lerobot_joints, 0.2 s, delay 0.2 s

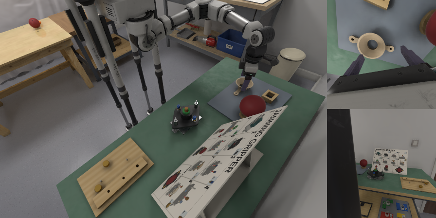R joints -80 99 92 100 82 87 -49, 685 256 77, -1 0 -100, 49 -87 0, 104. Torso joints 624. Base. Camera 887 -409 618, -51 38 -77, 67 73 -9
{"j1.pos": -80.1, "j2.pos": 98.7, "j3.pos": 92.0, "j4.pos": 100.4, "j5.pos": 81.7, "j6.pos": 86.9, "j7.pos": -49.5, "grip.pos": 95, "t1.pos": 623.6, "forward.pos": 0.0, "left.pos": 0.0, "turn_left.pos": 0.0}

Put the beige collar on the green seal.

{"j1.pos": -80.1, "j2.pos": 98.6, "j3.pos": 92.3, "j4.pos": 100.2, "j5.pos": 82.2, "j6.pos": 86.5, "j7.pos": -49.6, "grip.pos": 95, "t1.pos": 623.6, "forward.pos": -0.1, "left.pos": -0.2, "turn_left.pos": 0.0}
